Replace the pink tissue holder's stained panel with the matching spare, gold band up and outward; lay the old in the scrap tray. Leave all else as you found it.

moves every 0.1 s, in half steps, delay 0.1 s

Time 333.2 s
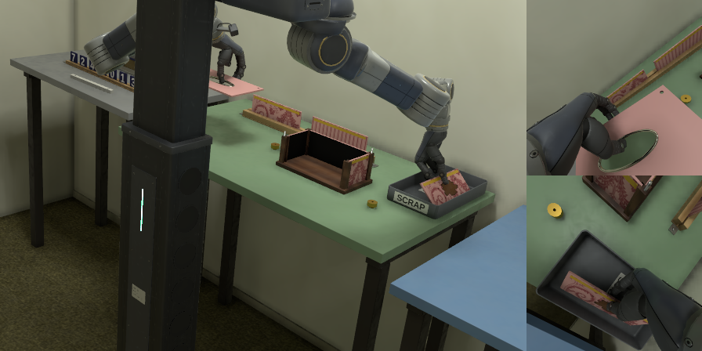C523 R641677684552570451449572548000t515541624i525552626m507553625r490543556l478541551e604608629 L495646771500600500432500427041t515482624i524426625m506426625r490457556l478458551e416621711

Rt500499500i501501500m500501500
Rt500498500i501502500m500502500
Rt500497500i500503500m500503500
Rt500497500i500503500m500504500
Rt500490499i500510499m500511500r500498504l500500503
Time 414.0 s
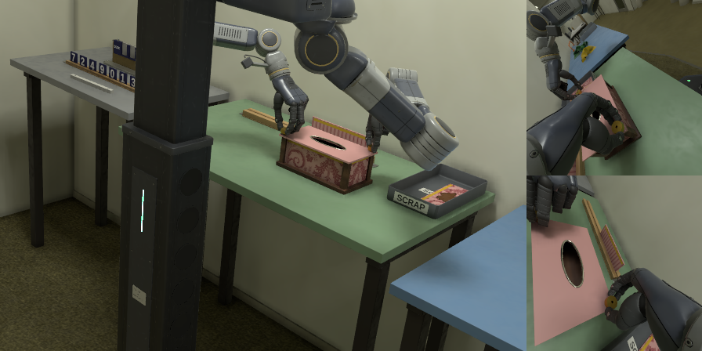C523 R595662698499600500515501599018t515530623i524564625m507564625r490542556l478542551e601622595 L537662716500600499430501572018t516470624i524437625m506437625r490457556l478459551e444605740

R500498498500588498500
R500498500500578500500
R502498500500564498500
R502498498500540498500
Rt504512497r500501500
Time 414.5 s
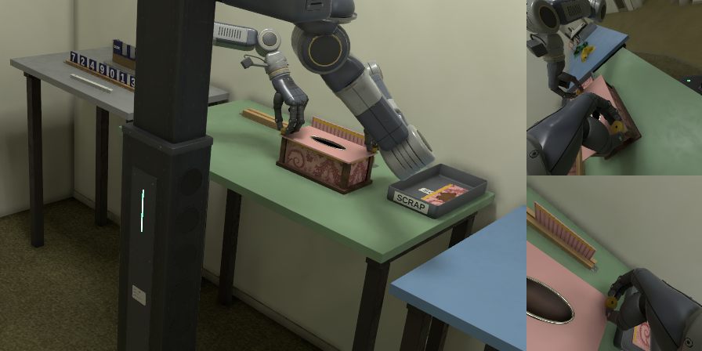C523 R595662698499600500569500573018t513530623i523563625m507564625r490542556l478542551e594630603 L537662716500600499430501572018t516470624i524437625m506437625r490457556l478459551e445605740

Lt498489497l500499500
hold
R500498498500502500500
R500498498500520500500
R500498498500540500500e496502536
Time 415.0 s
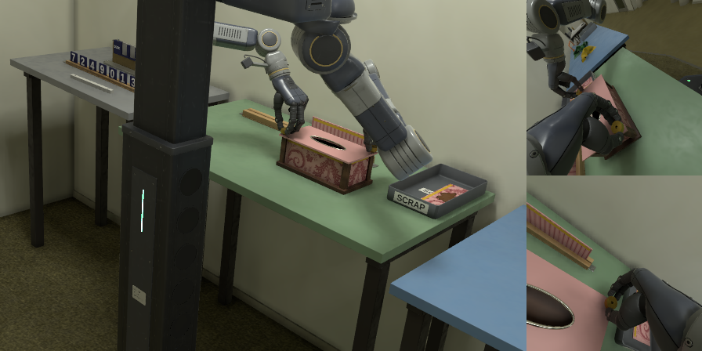C523 R595662698499600500573500569019t514530624i523563625m507563625r490543556l478542551e593631604 L537662716500600499430501572018t515470624i524437625m506437625r490457556l478458551e444605740

R500498500500546500500
R500498500500542500500t505513496
R500498498500528500500
hold
hold
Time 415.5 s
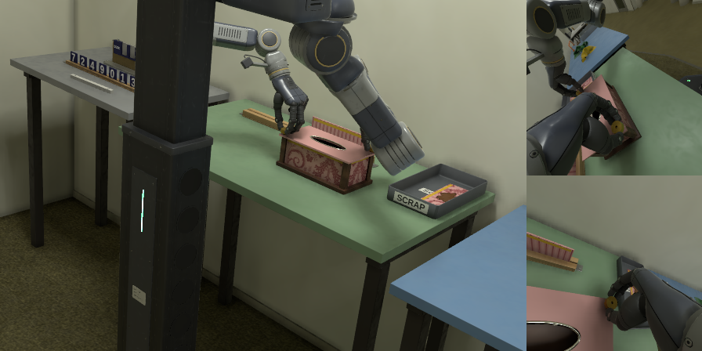C523 R595662698499600500591501541019t513529623i523563625m507563625r490543556l478542551e591632613 L537662716500600499430501572018t515470624i524437625m506437625r490457556l478458551e444606740

R500498498500502498500t505511497i499497499m499494498
R500498498500498500500t502504499i500499499m500498499
R500498498500478500500t500499500i500501500m500501500
R500498498500454500500t500498500i500502500m500502500e516492461
R500498496500444500500t500498500i500503500m500504500
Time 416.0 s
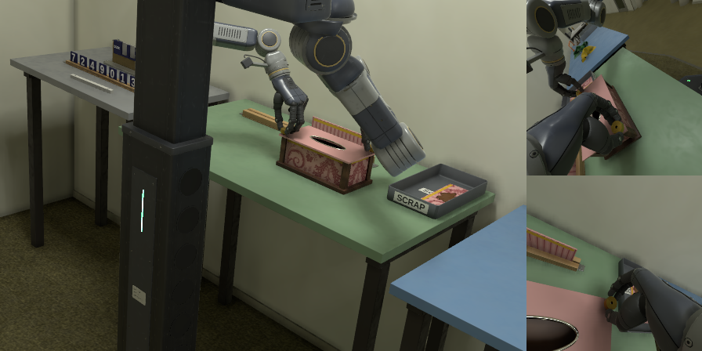C523 R595662698500600500586500551021t513527624i524564624m507564625r490543556l478542551e591632611 L537662716500600499430501572018t515470624i524437625m506437625r490457556l478458551e444606740

R500498496500442500500t502500501i500498501m500498501r500497510l501497509
R498500498500444500500t502500501i500498501
R498500498500444500500i500497501m500497500e520478463
R498498498502444502500t501506499i500499500m500499499
R498498498502448502500t501512497i499497498m500496497r500501498l500500498
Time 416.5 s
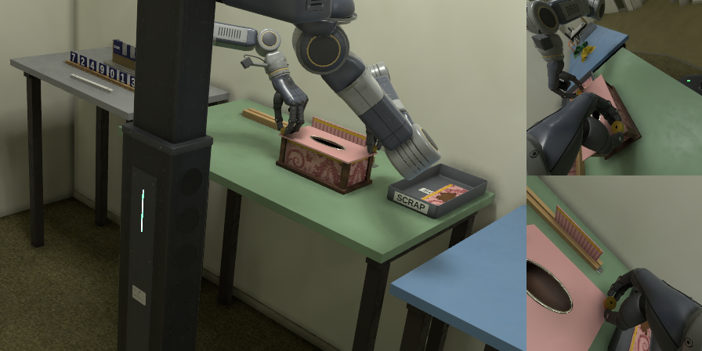C523 R595662698500600500548500588022t515526625i524564626m506563626r490540566l479539559e596628600 L537662716500600499430501572018t515471624i524437625m506437625r490457556l478458551e444606740

R500498498500466500500t501517495i499494497m499494497r500500497
R500498498500492500500t501514496r500500497l501500497
R498498500500536500500t500514496i499492498m500493498r500500497l501501497
R498498498500574500500r500500497e476530541
R498498498500586500500r500500497l500500498
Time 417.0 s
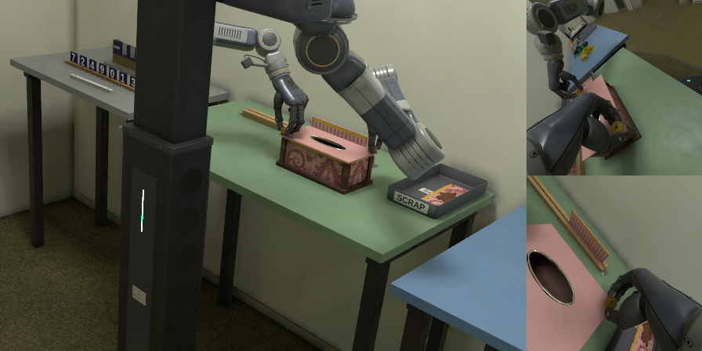C523 R595662698499600500546501589018t514530624i524563625m506562625r490540562l479540555e597626597 L537662716500600499430501572018t515471624i524437625m506437625r490457556l478458551e444606740

R500498498500584498500i499494498r500500497l500500498
R500498498500572498500t506514496m499492496l500500498e483510563
R498498500500556500500t507515496m499493497r500501498l500501498
R498496500500532500500t509514496l500501498
hold
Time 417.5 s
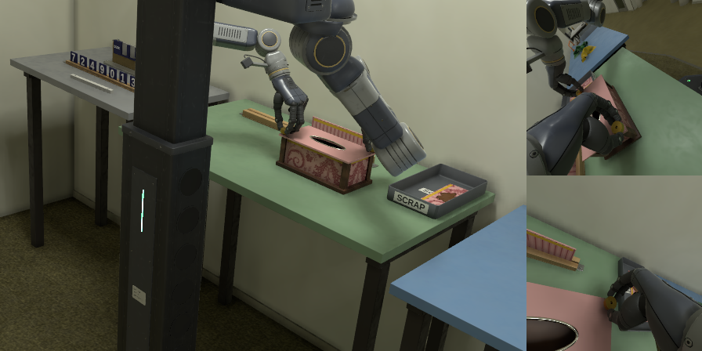C523 R595662698499600500590501543017t509530623i524562624m506561624r490541558l479541552e592632612 L537662716500600499430501572018t515471624i524438625m506437625r490457556l478458551e444606740

Rt511514496r499501499l500501499
hold
hold
Rt511514496i498493498r500501499
L500498498500522500500
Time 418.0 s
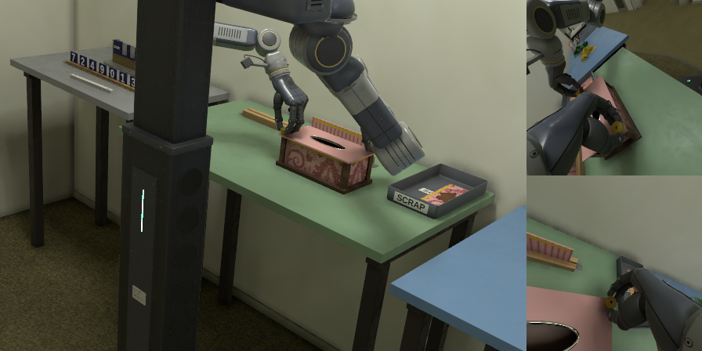C523 R595662698499600500591500542017t510530623i524563625m506561625r490542557l478542551e591632613 L537662716500600499430501572018t515471624i524438625m506437625r490457556l478458551e444606740

L500500498500558500500
R500498498t511514496 L500500498500584500500
L500498498500590500500e591480519
L500498498500582500500
Rt512515496 L500500496500570498500
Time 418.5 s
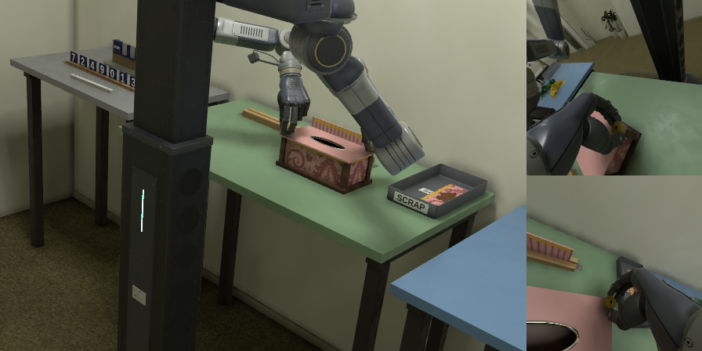C523 R595662698499600500591500542017t512530624i524563625m506561624r490543556l478542551e591632613 L537662716500600499491501600018t517471624i524438625m506438624r490457556l478458551e463603743

L498500496500550500500
L498498498502524500500
Lt496487496m500502499
hold
hold
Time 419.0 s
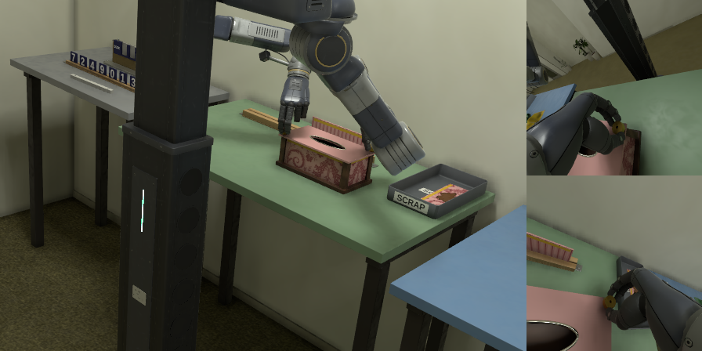C523 R595662698499600500591500542017t513530624i524564625m506560624r490543556l478542551e591632613 L537662716500600500513500599018t517471624i524438625m506439624r490457556l478458551e469602744

L498500496500522500500e526486503
L498500496500544500500t495488496
L500498498500550500500
L500498498500544500500
L498498498500526500500t494487496
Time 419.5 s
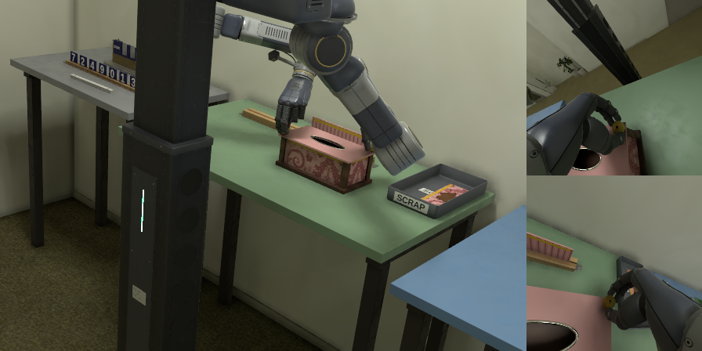C523 R595662698499600500591500542016t514530624i524564625m506559624r490543556l478542551e591632613 L537662716500600500540500591018t517471624i524437625m506439624r490457556l478458551e476599744

Ri498489497m500499500
hold
Rt507512496m500502500 Lt493488496
Rt506511496i498490497
Rt505509498i498491498m501500500
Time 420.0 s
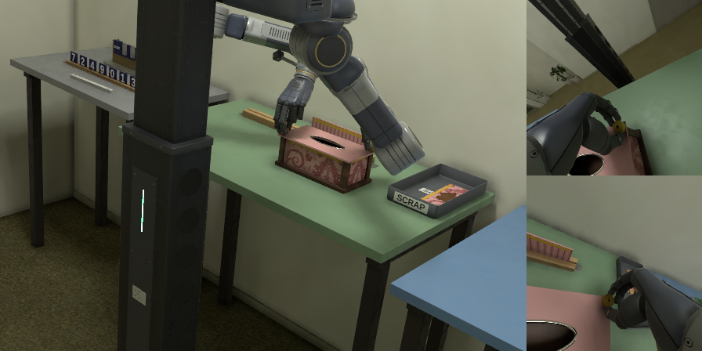C523 R595662698499600500591500542015t516532624i524565625m506558623r490543556l478542551e591632613 L537662716500600499547501588017t513471623i524437625m506439624r490457556l478458551e479599743

Rt504507498i499493498m500499500 Lt499492498i499506499m500501500
Rt501502499i500497499 Lt500497500i500502500
Rt500499500i500501500m499501500 Lt501501500i500499500m500499500
Rt500498500i500502500m500503500 L500500498t501502500i500498500m500498500
Rt501497500i500503500m500504500 Lt500503500i500497500m500496500
Rt501496500i500504500m500505500 Lt500504500i500496500m500495500
Rt500494500i500505500m500510501r500500503l501498502 Lt501505500i500494499m500492500r500502504l501502502
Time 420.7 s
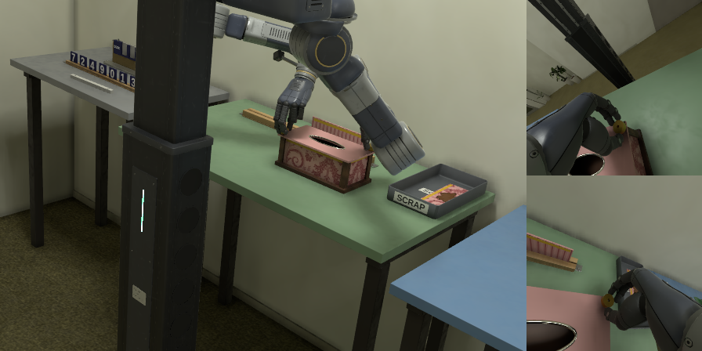C523 R595661698499600500591500541020t516529624i524568625m506560623r490543556l478542551e591632613 L537662716500600499547500588022t513473624i524434625m506437624r490457556l478458551e479599743

Rt499494501i500503500m500510502r500499504l500498505 Li500495500m500494501r500501504l500501503
Rr500498507l500499504 Lt502503500m500496501r500502507l500501504
Rt499498500m501503501l500499502 L498498498m500498501
Rr500501503l500500502 Lr500500503l501502504
R498492498m500501500r500500502 L498492498t501500501i499500500r500500502
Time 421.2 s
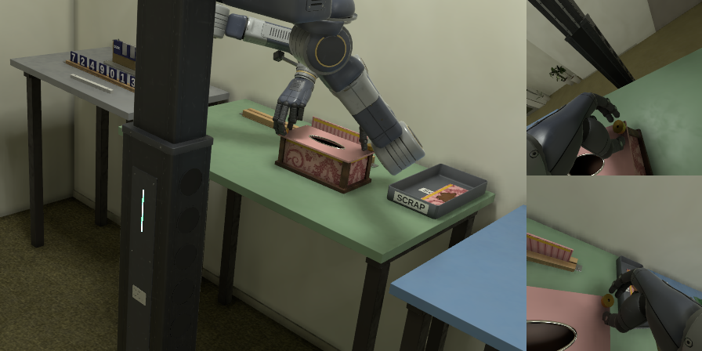C523 R595661698499600500591500541035t516522625i524572626m506571625r490540563l478540555e591632613 L537662716500600500547500588035t514478624i524428625m506429625r490460563l478459555e479599743

R498484498r500500502 L498484498r500500502l501501503
R500470498l501500502 L498470498
R500458494t500496500i500504500m500505500 L494458500t500504500i500496500m500495500r500500501e496474508
R505440480t500493500i500507500m500507500r500499501 L478440503t500507500i500493500m500492500
R512426463l500500501e524476495 L462426508m500494500e465462514
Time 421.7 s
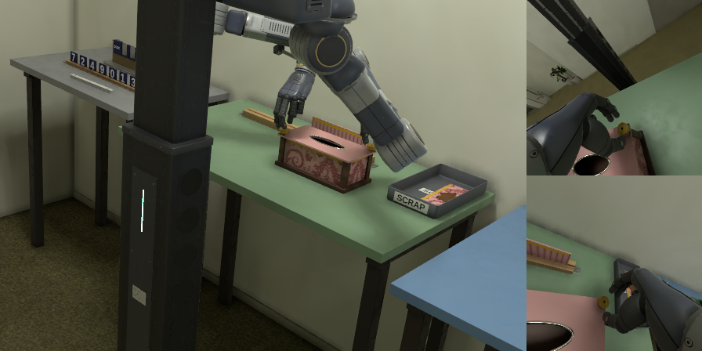C523 R595656697499600500591500541038t515521624i524573626m506573625r490541565l479540558e593630615 L537656716500600500547500588037t515479625i523427625m506427625r490459565l479461559e478596744

R517422451e525474485 L451422513e455442517
R517426447l500499501e523476483 L447426513e453424515
R515436453 L453438513e459426510
R512450461e515484489 L463450510e466452504
R509466473 L474466505e478478501
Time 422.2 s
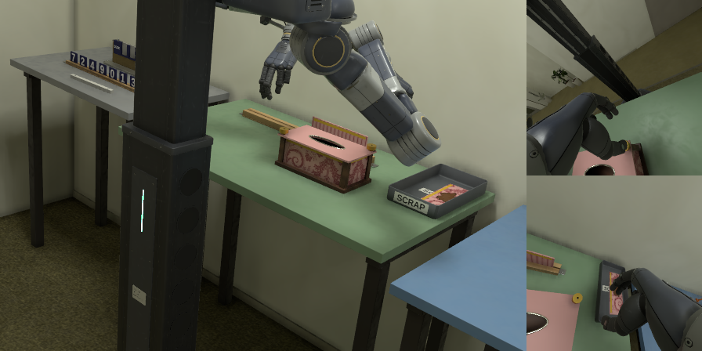C523 R599636686500600501591500541049t515515624i524579626m506579625r490540566l479539560e599625611 L525637720500600500547500588049t515485625i523421625m506421625r490459566l479461559e466580748

R505480484 L484480503
R502492492 L492492500
hold
hold
L498500498
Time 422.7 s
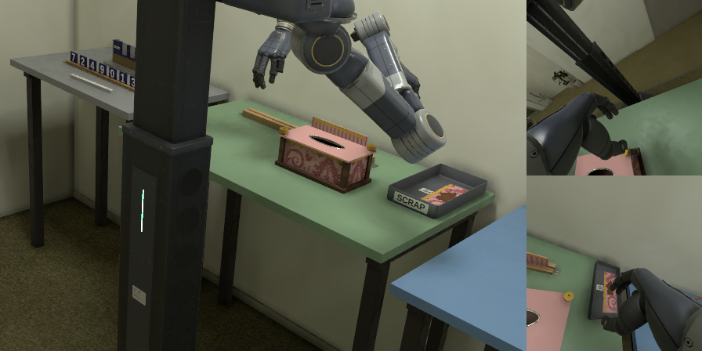C523 R601631682499600500591500541049t515515624i524579626m506579625r490540566l479539560e600623609 L521631721500600500547500588049t515485625i523421625m506421625r490459566l479461559e462576748

hold
hold
hold
hold
hold
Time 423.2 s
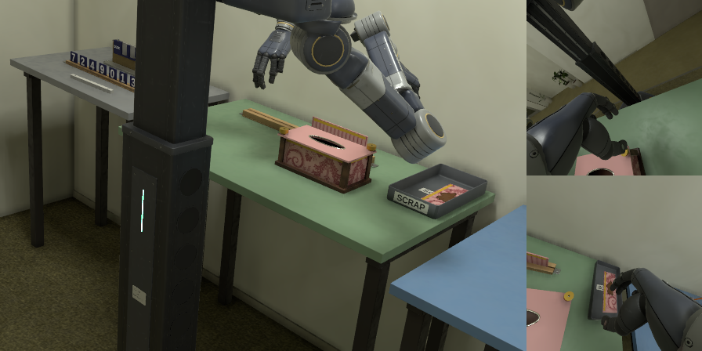C523 R601631682499600500591500541049t515515624i524579626m506579625r490540566l479539560e600623609 L521632721500600500547500588049t515485625i523421625m506421625r490459566l479461559e462576748

hold
hold
hold
hold
hold
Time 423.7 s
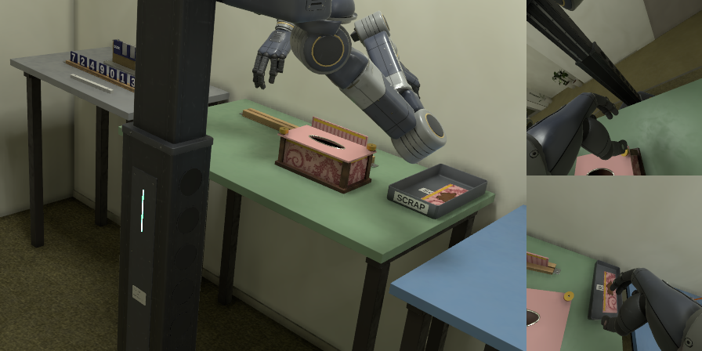C523 R601631682499600500591500541049t515515624i524579626m506579625r490540566l479539560e600623609 L521632721500600500547500588049t515485625i523421625m506421625r490459566l479461559e462576748

done
